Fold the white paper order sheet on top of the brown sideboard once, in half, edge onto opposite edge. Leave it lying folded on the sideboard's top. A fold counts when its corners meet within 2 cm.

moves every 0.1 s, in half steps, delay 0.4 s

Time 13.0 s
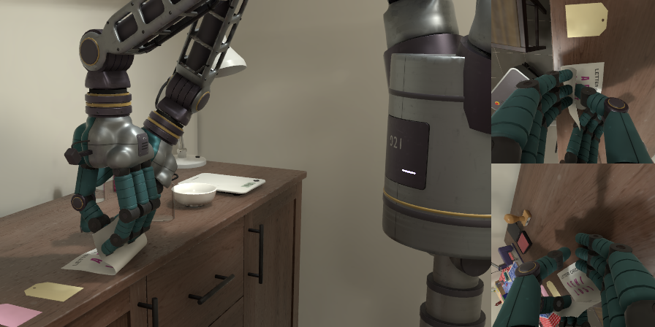C512 R420597558445582483573557537009t500480732i537517735m500517735r463518735e519432542 L436592525500600500407500538000t500514730i537487734m500488731r463487734e527456480

L486494505500496502500t500519502i500487500m500482505r500487500
L481492509500494504500t500527501i500483500m500474504r500483500
L479492511502494506500t500519500i500484500m500483501r500484500
Rr500515504 L477496510503494508500t500509500m500493499
L474500508503496510500t500501500
L477504510503498512500
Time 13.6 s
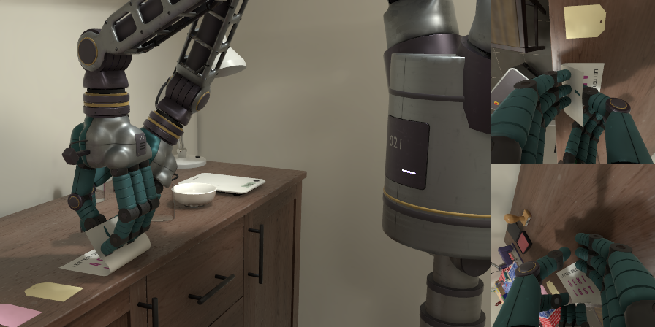C512 R420597558445582483573557537009t500480732i537517735m500517735r463518735e519432542 L434591525499600500407499536022t500526732i537478734m500475735r463478734e526457481

L479506509503500512500
L484508507503500512500
L488508505505500512500
L492508503505500510500
L496504500503500508500
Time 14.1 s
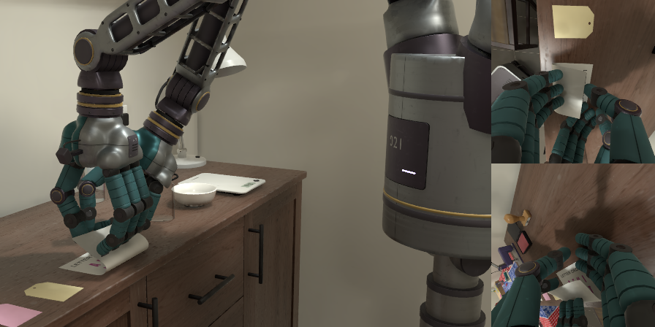C512 R420597558445582483573557537009t500480732i537517735m500517735r463518734e519432542 L426592528491600503406491532046t500539732i537464734m500464735r463464734e525458482

hold
hold
L502496500
Rr500514505
L502498500
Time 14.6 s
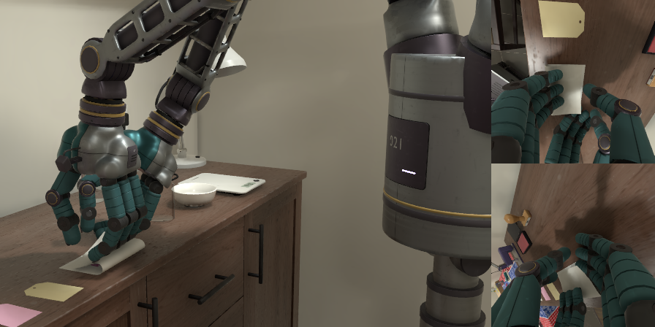C512 R420597558445582483573557537009t500480732i537517735m500517735r463518734e519432542 L423595529484599505407483532046t500539732i537464734m500464735r463464734e527459479

L502502500
L502506502
L502510502
L500508500
L500508500
L502508502
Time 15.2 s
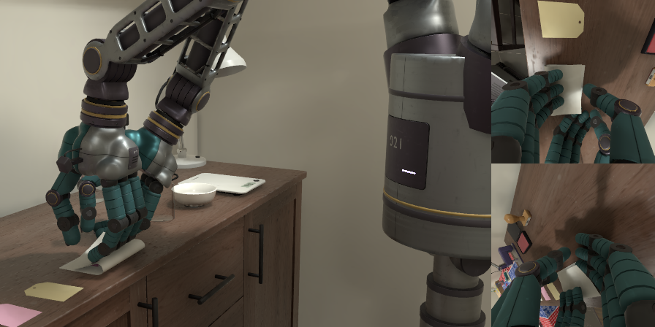C512 R420597558445582483573557537009t500480732i537517735m500517735r463518735e519432542 L423595529484599505407483532046t500539732i537464734m500464735r463464734e527460479

L502508502
L502508502
L502508502
R502498500500500500500 L502496502
Li500499501r500499501
